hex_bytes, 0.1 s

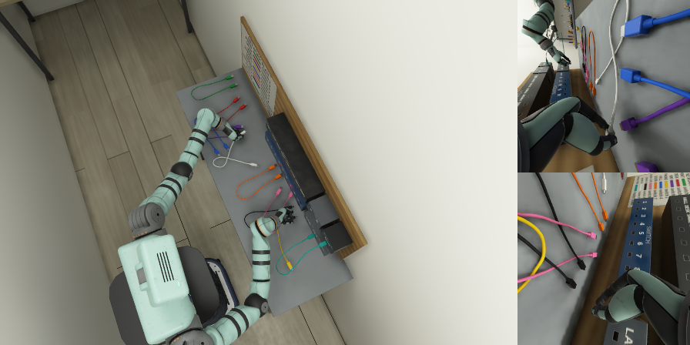R 174 1639 397, 69 71 -16, 23 0 97, 0, tips 13 32 105, 14 47 106, 5 36 63. L -50 1687 825, 60 71 38, -54 0 84, 2, tips 13 -28 104, 13 -48 105, 5 -38 53. Base. Camera 2576, 2 94 35, 100 -2 0

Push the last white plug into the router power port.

800800800800800800FFF8008008008008008008008008007FE7F97FC800800800FFF800800800800800800800800800800800800
